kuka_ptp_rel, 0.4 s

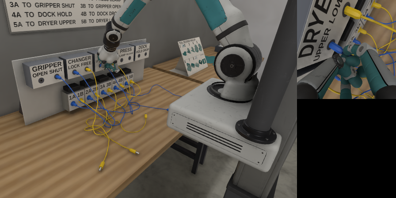R joints 0 34 103 127 -20 78, 720 -62 227, 50 -27 -83, -70 43 -56, 26, tips 0 28 99, 6 -5 144, 16 22 108, -7 4 144, 15 4 119. Torso joints 784. Base. Camera -82 675 593, 51 -74 -45, -80 -60 9

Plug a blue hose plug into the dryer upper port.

PTP_REL {A1 0.03, A2 -0.07, A3 0.02, A4 0.09, A5 0.00, A6 -0.12}
GRIP(31.2)
SET_index({index_x 26.6, index_y -6.9, index_z 15.6})
SET_ring({ring_x -13.5, ring_y 22.0, ring_z 14.3})
